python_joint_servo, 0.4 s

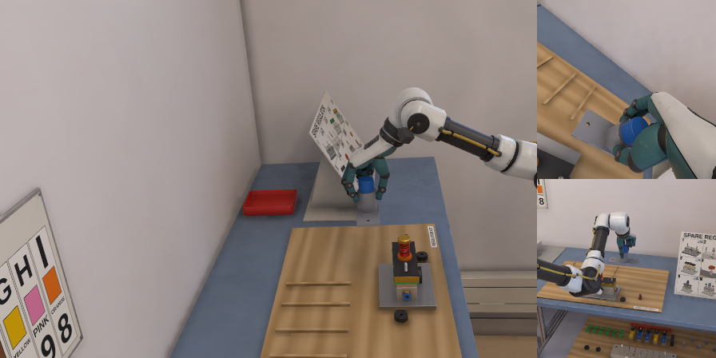R joints 38 35 81 29 -81 4, 578 -490 195, 1 -1 -100, 98 -19 1, 34, tips 15 25 124, 24 73 125, 6 74 125, -10 43 56, -22 41 51. Torso joints 355. Base. Camera 737 746 776, 4 -92 -39, -99 0 -12
arm.servo_j([0.666, 0.619, 1.411, 0.504, -1.418, 0.070])
arm.gripper.move(0.034)
arm.move_thumb(0.015, 0.025, 0.124)
arm.move_index(0.024, 0.073, 0.125)
arm.move_middle(0.006, 0.074, 0.125)
arm.move_ring(-0.010, 0.043, 0.056)
arm.move_little(-0.022, 0.041, 0.051)
torso.move(0.355)
base.move(0.000, 0.000, 0.000)

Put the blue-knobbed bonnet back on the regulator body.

arm.servo_j([0.460, 0.559, 1.822, 0.431, -1.589, 0.280])
arm.gripper.move(0.019)
arm.move_thumb(0.017, 0.048, 0.117)
arm.move_index(0.023, 0.059, 0.122)
arm.move_middle(0.006, 0.061, 0.121)
arm.move_ring(-0.011, 0.043, 0.056)
arm.move_little(-0.021, 0.041, 0.051)
